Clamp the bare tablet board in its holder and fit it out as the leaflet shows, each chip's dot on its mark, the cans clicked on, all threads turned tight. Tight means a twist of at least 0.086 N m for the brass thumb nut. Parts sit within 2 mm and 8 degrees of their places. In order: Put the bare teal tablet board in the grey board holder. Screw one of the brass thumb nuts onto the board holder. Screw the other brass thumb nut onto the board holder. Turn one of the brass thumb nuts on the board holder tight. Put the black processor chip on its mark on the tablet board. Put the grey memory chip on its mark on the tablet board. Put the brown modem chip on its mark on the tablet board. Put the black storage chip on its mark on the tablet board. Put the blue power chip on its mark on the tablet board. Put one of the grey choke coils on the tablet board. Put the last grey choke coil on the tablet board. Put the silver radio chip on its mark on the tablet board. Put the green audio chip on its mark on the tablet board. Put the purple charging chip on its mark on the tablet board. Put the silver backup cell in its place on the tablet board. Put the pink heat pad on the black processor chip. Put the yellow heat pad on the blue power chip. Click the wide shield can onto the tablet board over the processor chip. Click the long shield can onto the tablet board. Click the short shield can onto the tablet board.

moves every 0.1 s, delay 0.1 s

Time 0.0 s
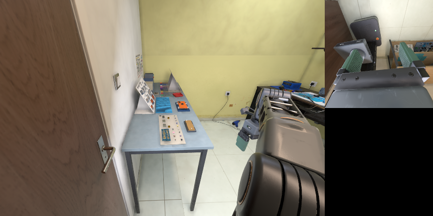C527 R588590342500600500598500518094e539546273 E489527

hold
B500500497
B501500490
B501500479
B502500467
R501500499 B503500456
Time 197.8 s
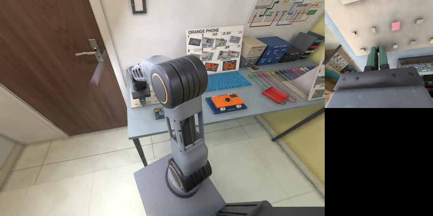C550 R472631370500600500597500523007e508543303 E473551

R529472488
R538472486
R545475483
R551480481
R555488479500501499500
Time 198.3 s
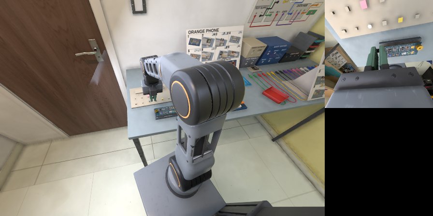C550 R492617362499600500598501522007e518538287 E473551

R555497479
R550511481
R543522484
R531529489
R521530492
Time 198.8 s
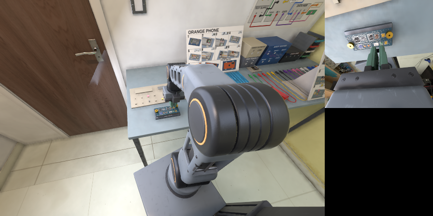C550 R516625353500600500598500521007e522537276 E473551

R511520496499501500500
R504508499
hold
hold
R500504500
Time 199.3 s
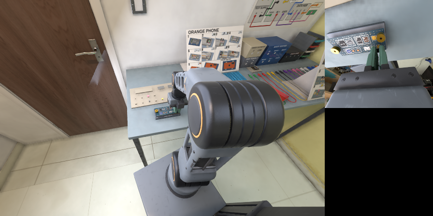C550 R518629352500600500598501520007e522537278 E473551

R500508500
R500508500
R500505500
hold
hold
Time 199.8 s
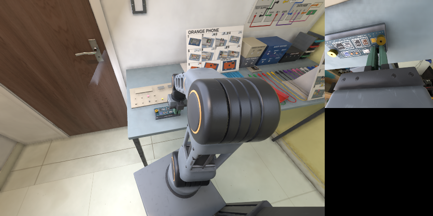C550 R518632352500600500598500520007e521537280 E473551

hold
R500500500500500500505
hold
hold
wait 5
R500492500
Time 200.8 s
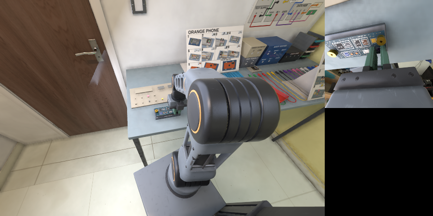C550 R518632352500600500598500520012e521537280 E473551

R499484501
R491479506501499500500
R482481512500499500504
R469486520
R461493525500499500500
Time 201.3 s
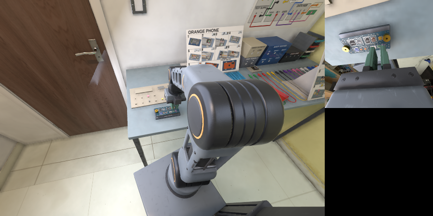C550 R511623357500600500598500521012e521537281 E473551

R454501529
R452506531
R453510531
R456511529
R462509524500499500500
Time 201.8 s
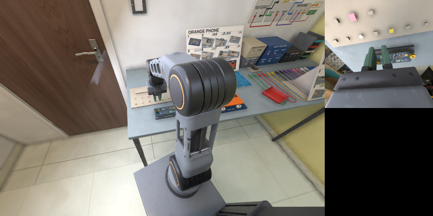C550 R487626372500600500598500522016e514541300 E473551

R470507519
R482504511
hold
hold
hold
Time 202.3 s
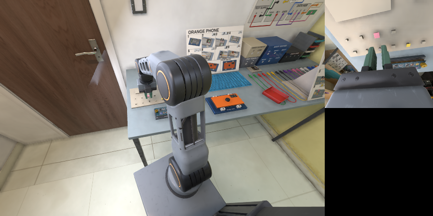C550 R479628377501600500597499523016e509544306 E473551

R500507501
R500514501
R500516501
R501512500
R500508500
